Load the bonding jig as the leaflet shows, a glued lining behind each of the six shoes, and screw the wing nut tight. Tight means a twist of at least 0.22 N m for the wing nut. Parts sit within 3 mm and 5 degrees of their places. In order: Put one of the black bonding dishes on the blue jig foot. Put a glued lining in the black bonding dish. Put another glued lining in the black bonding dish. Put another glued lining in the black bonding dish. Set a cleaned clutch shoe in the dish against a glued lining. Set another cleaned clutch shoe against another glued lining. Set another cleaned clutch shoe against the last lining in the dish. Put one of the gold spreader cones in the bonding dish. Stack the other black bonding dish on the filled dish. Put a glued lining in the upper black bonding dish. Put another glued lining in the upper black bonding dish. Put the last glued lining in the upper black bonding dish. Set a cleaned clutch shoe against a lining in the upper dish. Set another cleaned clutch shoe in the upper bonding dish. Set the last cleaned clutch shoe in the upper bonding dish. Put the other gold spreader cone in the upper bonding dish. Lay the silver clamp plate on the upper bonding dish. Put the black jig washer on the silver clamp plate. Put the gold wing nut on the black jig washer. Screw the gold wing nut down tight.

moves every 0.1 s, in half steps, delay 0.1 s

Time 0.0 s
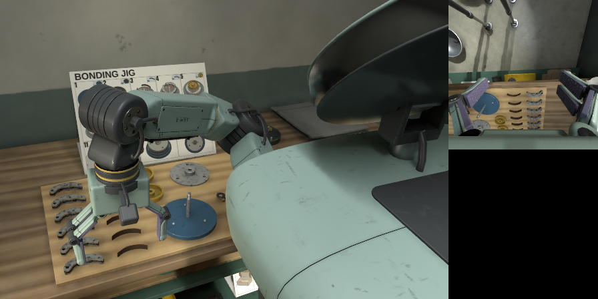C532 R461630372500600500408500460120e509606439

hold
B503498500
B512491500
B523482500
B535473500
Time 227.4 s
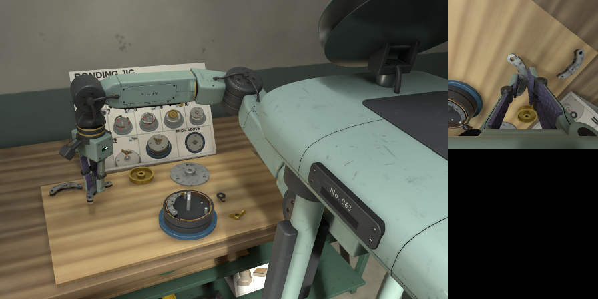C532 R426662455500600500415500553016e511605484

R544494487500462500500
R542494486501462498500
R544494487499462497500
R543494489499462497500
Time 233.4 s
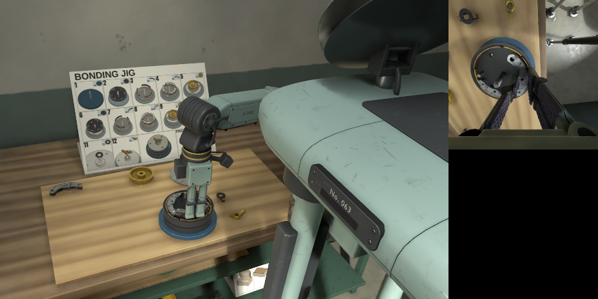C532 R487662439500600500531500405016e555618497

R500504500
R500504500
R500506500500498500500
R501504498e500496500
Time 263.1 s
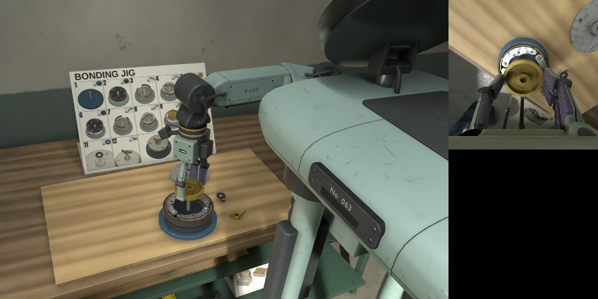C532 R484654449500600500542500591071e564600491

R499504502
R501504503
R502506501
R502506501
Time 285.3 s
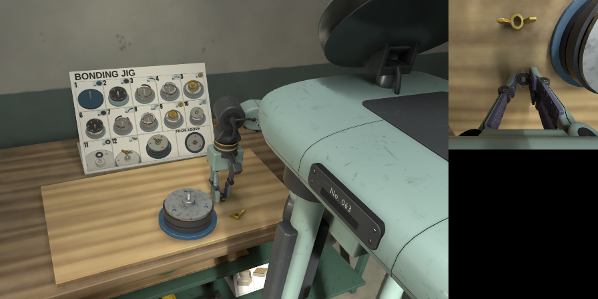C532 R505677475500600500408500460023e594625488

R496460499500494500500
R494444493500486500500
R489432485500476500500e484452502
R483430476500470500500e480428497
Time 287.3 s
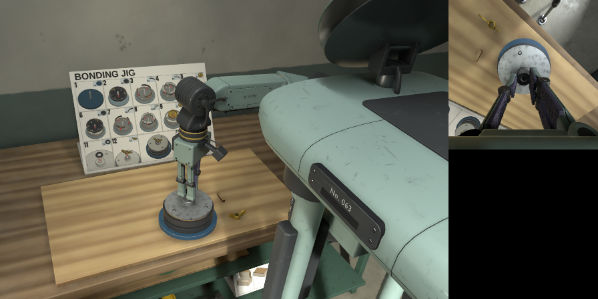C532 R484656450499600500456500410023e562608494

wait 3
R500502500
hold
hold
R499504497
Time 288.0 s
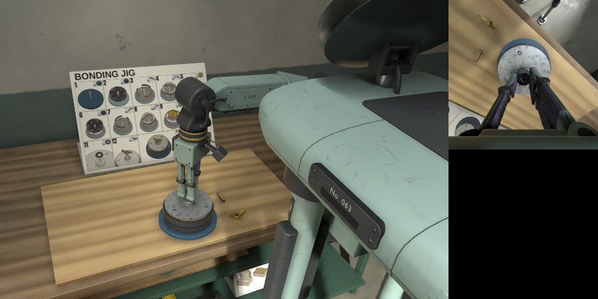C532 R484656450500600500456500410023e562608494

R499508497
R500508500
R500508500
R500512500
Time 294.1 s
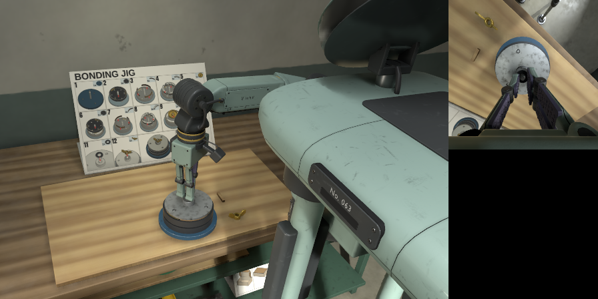C532 R483657449500600499456499410015e561609495

hold
R502502501
hold
R498502499
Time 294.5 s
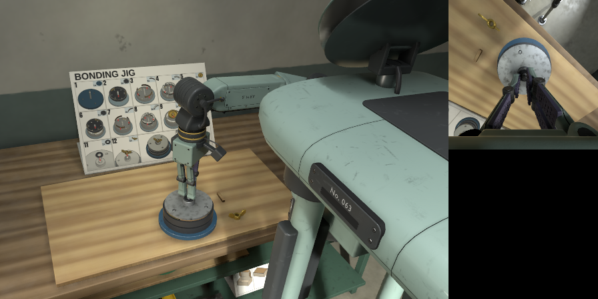C532 R484657450500600499456500410012e561608495

R498504499
hold
R501506498
R502506501
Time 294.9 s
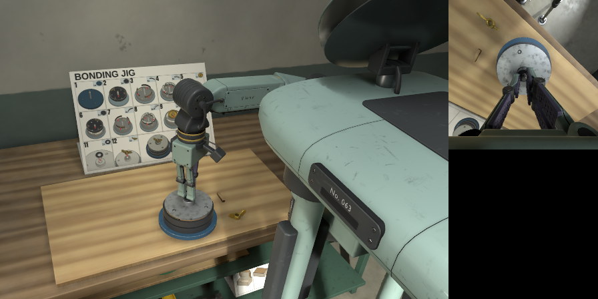C532 R484657450500600499456500410012e561609495

R502506501
R500506500
hold
R500502500
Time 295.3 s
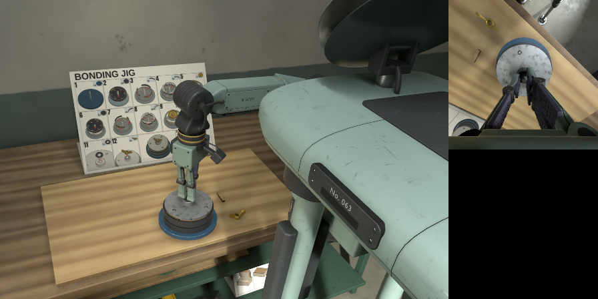C532 R484658450500600499456500410012e561609495

hold
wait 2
R500492500500502500507
R500484500500506500511
R502478501500514500500
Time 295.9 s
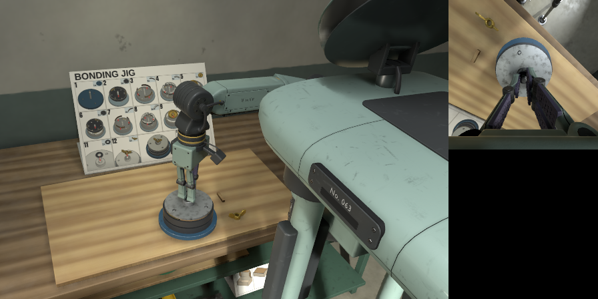C532 R484658450500600499455500411012e561608495

R506476500500524500514
R512482502500532500500
R516492502500536500517e528474487
R520496503500538500500
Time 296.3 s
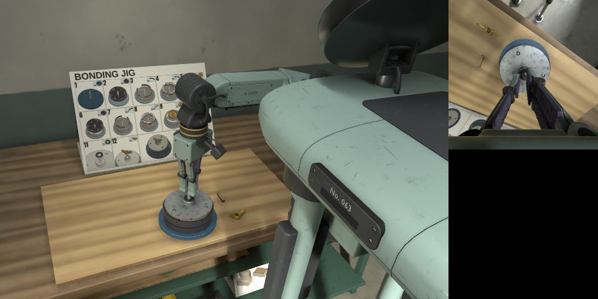C532 R486654450500600499439500421013e565604493

R520496503500538500514
R519496505500538500500
R519496505500540500500
R520496503500540500500
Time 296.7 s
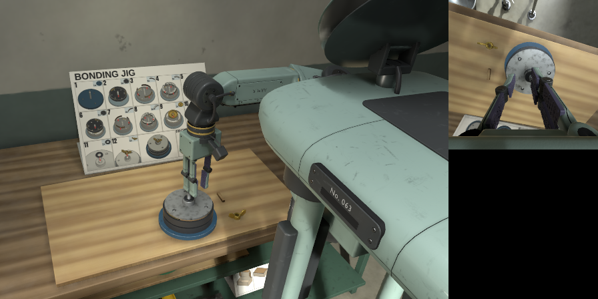C532 R490653451500600500420500440030e571600490

R520498503500538500500
R520500503500536500500e522502493
R519500505500538500504e519518501
R519500505500540500500
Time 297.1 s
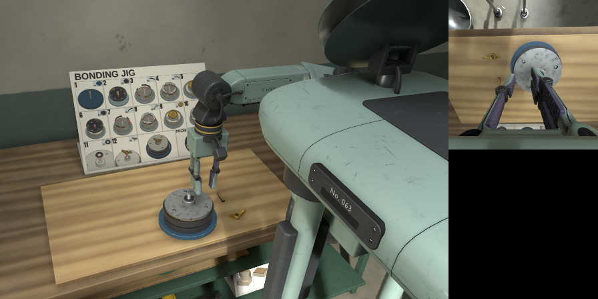C532 R494652452500600500406500465030e577600488

R520500503500540500500
R523500502500538500500
R521500502498538499500
R520500503498538499500e522504493
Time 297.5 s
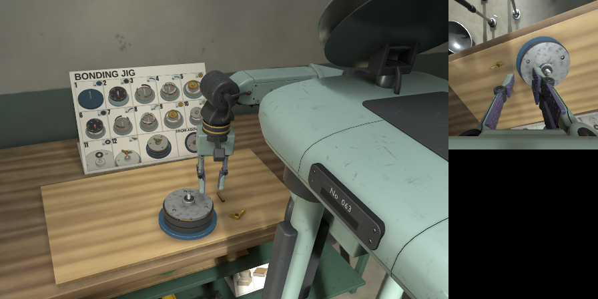C532 R498652452499600500400499492034e583598485

R520500503501538498500e516520502
R522500504500538500503
R522500504500538500500
R520498503500538500500
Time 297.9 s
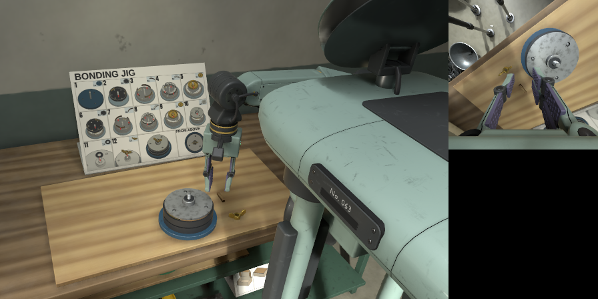C532 R503652453499600500402500520035e588600484

R518500503501538498497
R518502503500538500500
R518502503500538500500e523504492
R518500503500538500500e517518500
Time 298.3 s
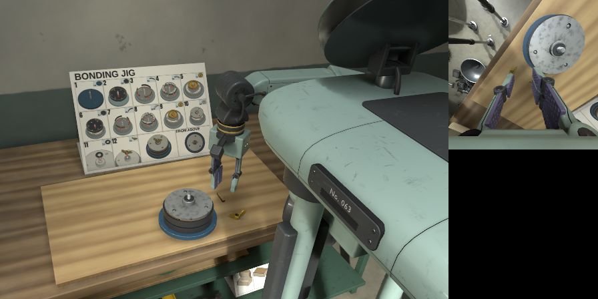C532 R507653454500600500412500547034e594598480

R518498503500538500500
R521498502500538500500
R521498502500538500500
R518500503498538499504
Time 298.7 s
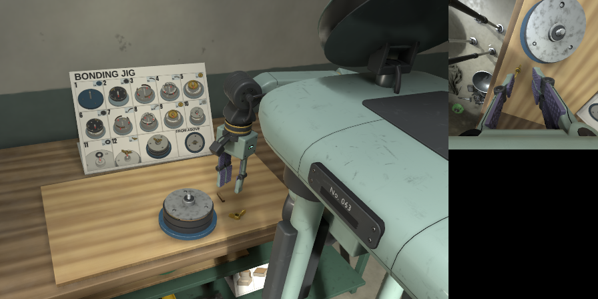C532 R511652454499600500428499569034e599598477

R518500503498538499500e520504486
R518500503500536500500
R516500504500530500500
R510500502501520498500
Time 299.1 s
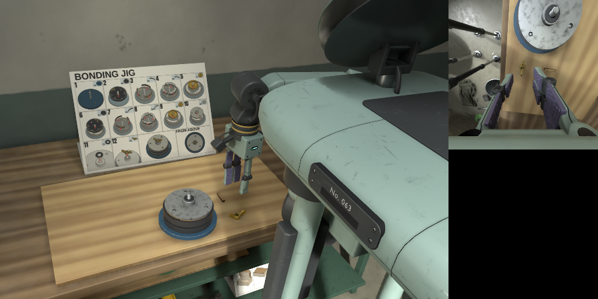C532 R514652455500600500448500586038e603598473

R506500500500512500500
R504500501500506500500
R502500501500502500503
R500500500500500500503
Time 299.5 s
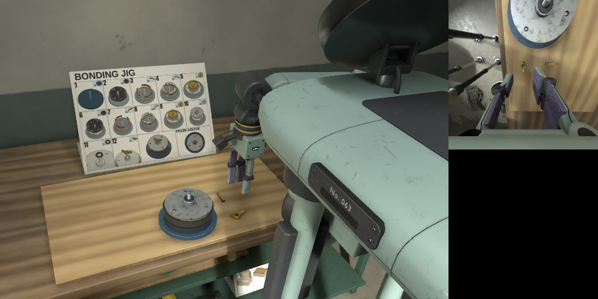C532 R516652455500600500455500589038e605597472

R498500499500500500497
R500500500
hold
hold
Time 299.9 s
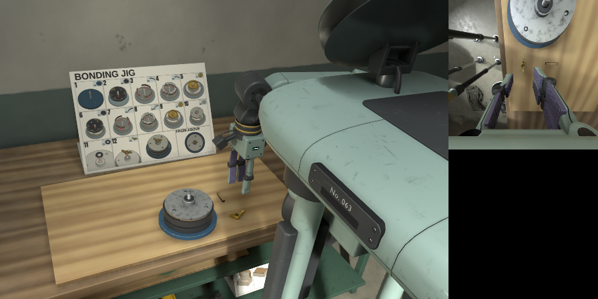C532 R515652455500600500456500590036e604597472

hold
R500504500
R500516500e499518504
R500532500e499534504
R500546500e499544502
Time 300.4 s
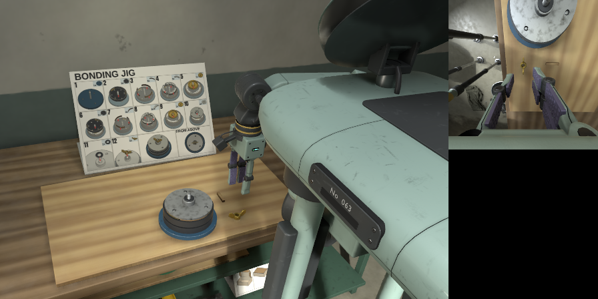C532 R515654455500600500455500590036e604598472

R500550500e500544500
R500548500e500544500
R500542500e500542500
R500538500e500540500
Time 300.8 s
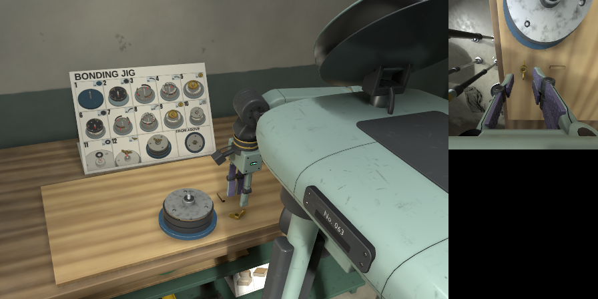C532 R515665455500600500455500590036e604609472

R500536500e500538500
R500538500e500540500
R500536500e498538499
R500528500e499536497
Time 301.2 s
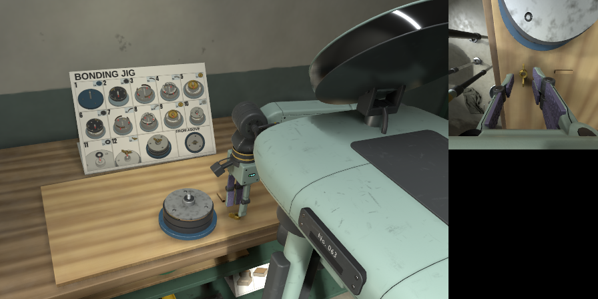C532 R516672455500600500455500590036e604615472

R500514500
hold
hold
hold
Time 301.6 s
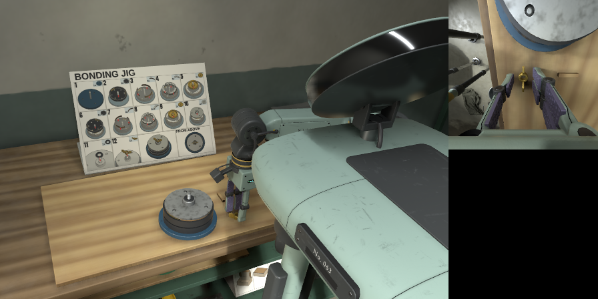C532 R515675455500600500455500590036e604620472

hold
R500504500500500500503
R501506498500500500494
R501510498
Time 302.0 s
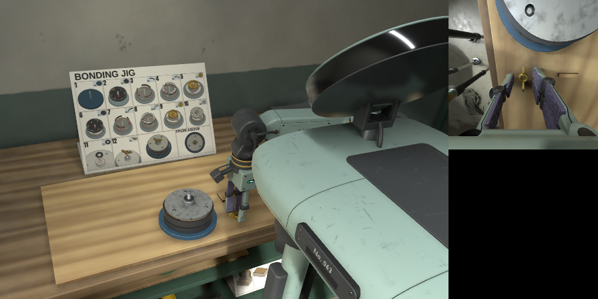C532 R516676455500600500455500590039e604620472

R500510500500500500489
R500508500
R500506500
hold
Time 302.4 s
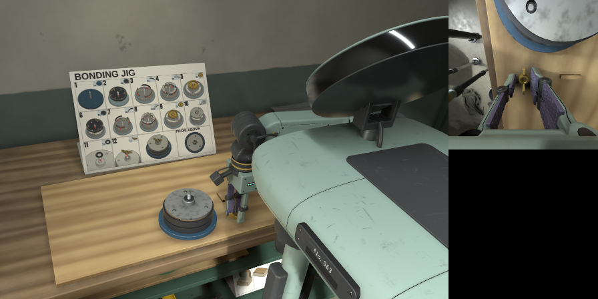C532 R516677455500600500455500590027e604620472

hold
R500500500500500500495
hold
hold
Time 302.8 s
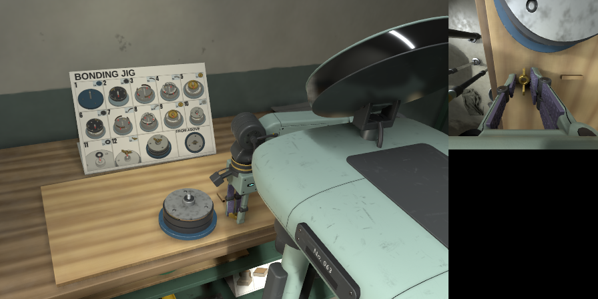C532 R516678455500600500455500590022e604621472

hold
R500500500500500500495
hold
hold
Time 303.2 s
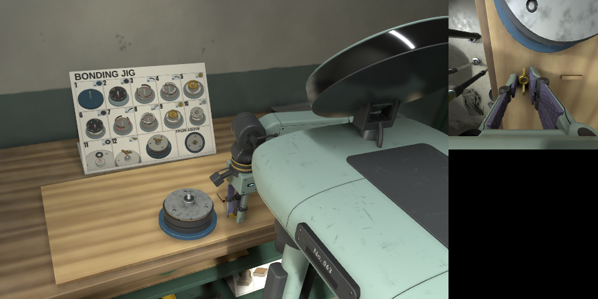C532 R516678455500600500455500590018e604621472

hold
R500500500500500500491
hold
hold
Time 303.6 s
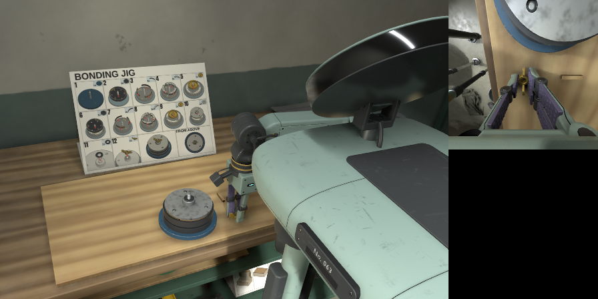C532 R516678455500600500455500590017e604621472

hold
hold
hold
hold
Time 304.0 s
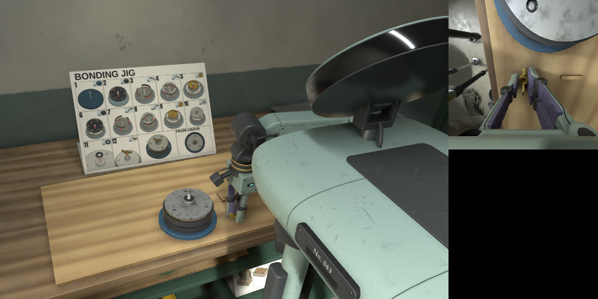C532 R516678455500600500455500590016e604621472

hold
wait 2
R500490500
R500480500500498500500
R499474502500490500500
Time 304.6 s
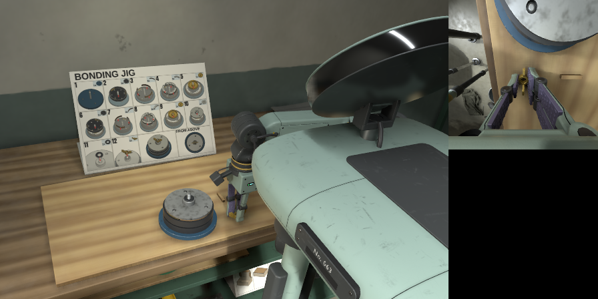C532 R516676455500600500455500589016e604620472

R497474501500480500500
R494474500500470500500
R494472500500466500500
R493472502501462498500
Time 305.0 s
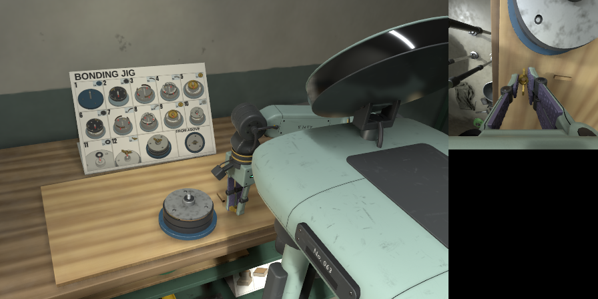C532 R515671455499600500442500581016e603621474

R491472501500460500500
R491472501500460500500
R491472501500462500500
R489476500501462498500
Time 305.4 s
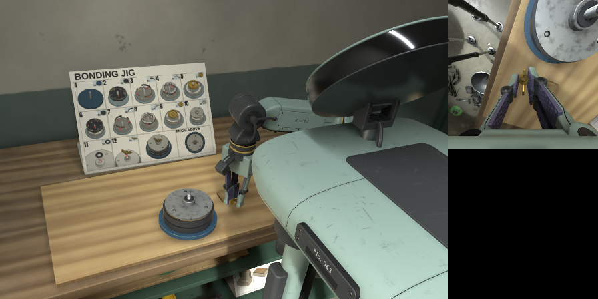C532 R513664455499600500419500559016e598624479

R487480499500462500500
R485484499500462500500
R486488497500462500500e479494509
R484488496500462500500e485480499
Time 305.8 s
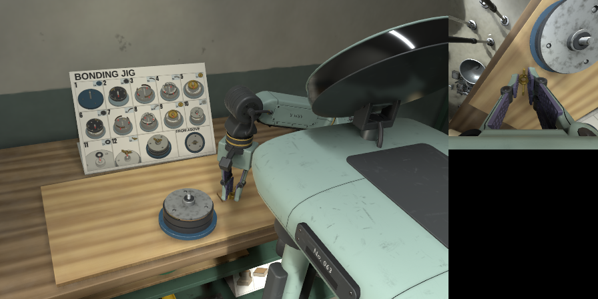C532 R510661455500600500406500535016e592625483

R486486497500462500500
R486486497500462500500
R486486497500462500500e473504515
R484486498500462500500e479490505
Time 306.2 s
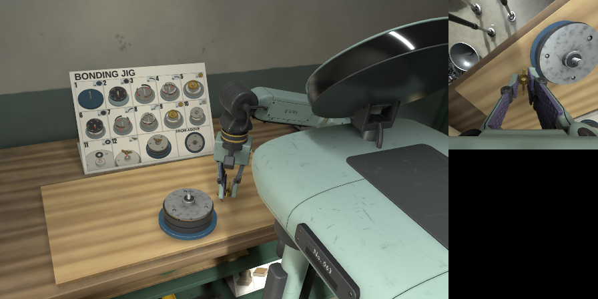C532 R507658454500600500400500508016e588625485

R484486498500460500500e485482499
R484488496500462500500
R486486497500462500500
R485488499500462500500e471506514
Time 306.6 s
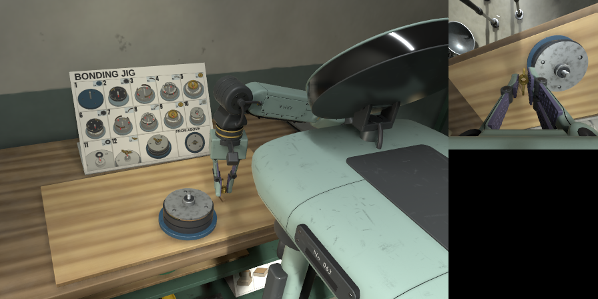C532 R504655454500600500402500480016e583623486

R484488498500460500500e479492505
R484490496500462500500e485482499
R482494495500462500500
R482498495500462500500
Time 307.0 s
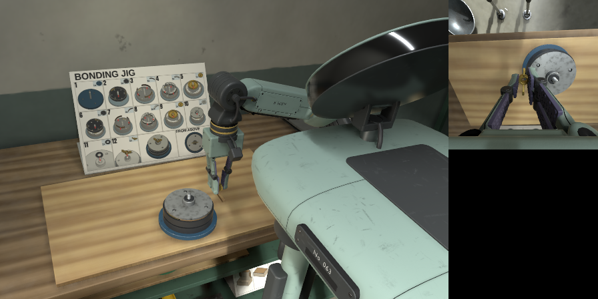C532 R501653453500600500412500453016e578622487

R482500495500462500500e471512514
R482500497500462500500e481498504
R482500497500462500500e488488498
R482500497499462502500
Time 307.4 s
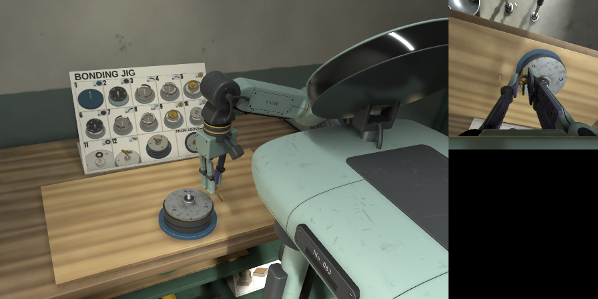C532 R497653452501600500428500431016e574622489

R482500497501460503500e475506510
R482500497502460501500e479498505
R482498497500462500500e485486499
R482498497500462500500
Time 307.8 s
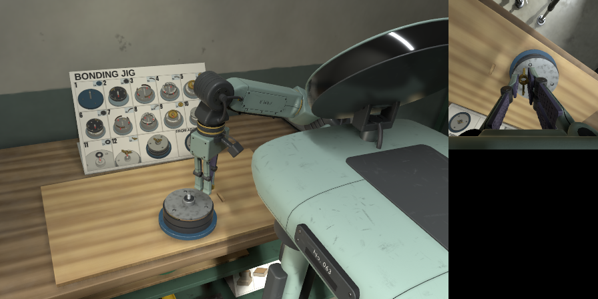C532 R493653452500600500450500413016e569622490

R482498497500462500500
R482500497500462500500e470512510
R482500497500462500500e482496502
R482500495500462500500e489486496
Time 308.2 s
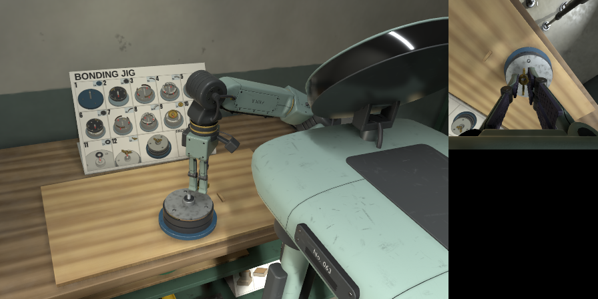C532 R490652451500600500472500404016e565623491

R482500495500462500500
R482500495499462502500
R482500497499460502500
R485504499500462500500e473516509
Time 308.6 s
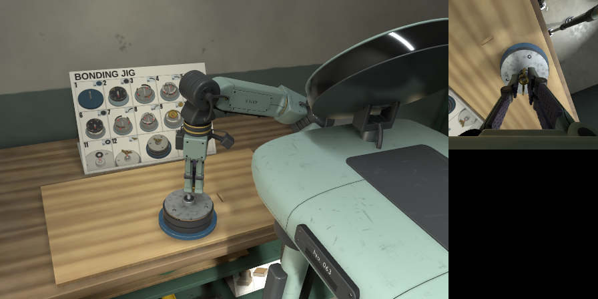C532 R486653450500600499500499400016e560623492

R490508498500464500500
R492510499502466501500
R496510500502470501500
R498506499500478500500
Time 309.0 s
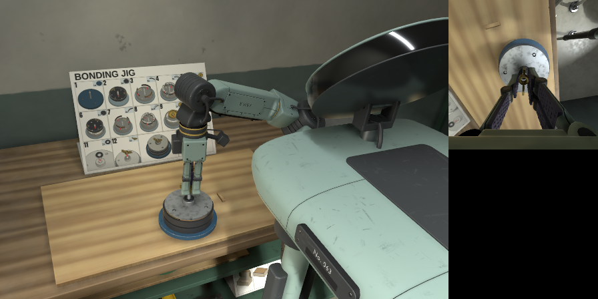C532 R484654450500600500528500404016e554628494

R498502499500488500500
R498500499500494500500
R500500500
hold
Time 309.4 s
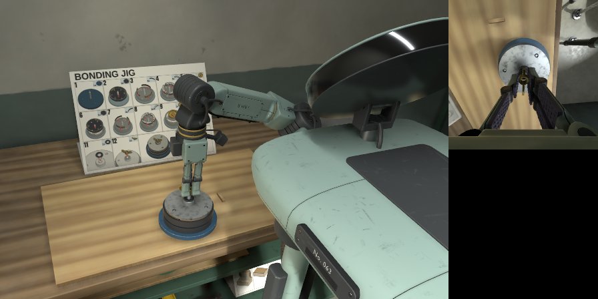C532 R484655450500600500534500406016e553630495

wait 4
R501502498
hold
R501504498
hold
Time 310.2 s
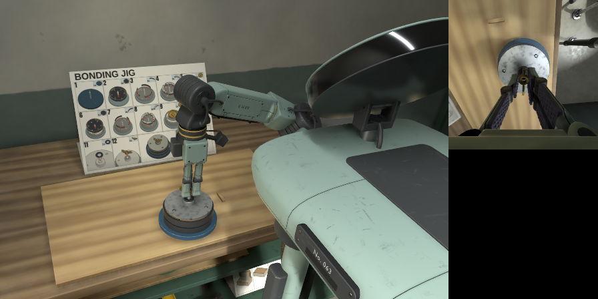C532 R484655450500600500534500406016e554630495

R498504499
R498506499
R500506500e508492497
R500506500e513482494
